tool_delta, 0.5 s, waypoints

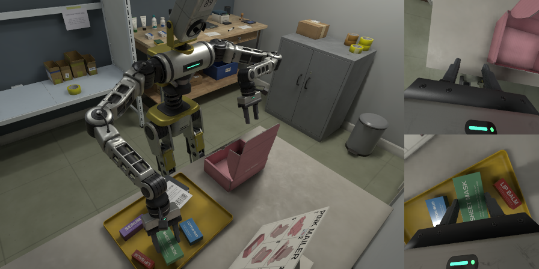R -76 778 416, 19 93 -32, -86 0 -51, 57. L 266 682 985, 24 93 -29, -77 0 -63, 50. Base. Camera 1684, 3 62 78, 100 -4 0

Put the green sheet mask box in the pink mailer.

R478471414501500498490 L500500500500500500500 B500500500
